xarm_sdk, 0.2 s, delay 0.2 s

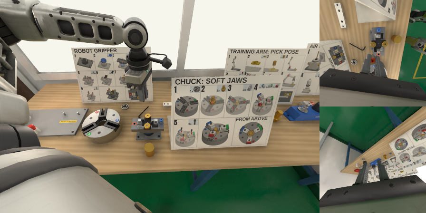R 279 -411 331, 57 0 -82, 0 100 0, 26. L 380 259 203, -1 0 -100, -97 -24 0, 13. Base. Head 29 46. Camera 110 39 498, 61 34 -72, 48 -88 0
right.set_servo_cartesian([279.4, -410.8, 331.4, 179.8, 34.6, 179.7])
right.set_gripper_position(202)
left.set_servo_cartesian([379.8, 258.7, 203.3, 179.7, 0.4, -75.9])
left.set_gripper_position(97)
base.move(0.0, 0.0, 0.0)
head.move(28.7, 45.7)

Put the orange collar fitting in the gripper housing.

right.set_servo_cartesian([279.8, -410.8, 331.3, 179.8, 34.5, 179.7])
left.set_servo_cartesian([362.3, 269.0, 170.3, 179.7, 0.4, -75.9])
left.set_gripper_position(0)
base.move(-0.2, 0.0, 0.0)
